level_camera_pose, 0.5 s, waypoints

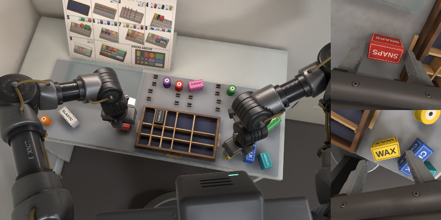R 225 1020 248, 0 100 0, 84 0 54, 66. L -167 1063 353, 0 100 0, 99 0 -14, 67. Base. Camera 1113, -1 93 36, 100 1 0
R556755312500600500584500554066 L458766338500600500599500486067 B500500500

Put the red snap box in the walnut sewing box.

L458766338500600500599500486057
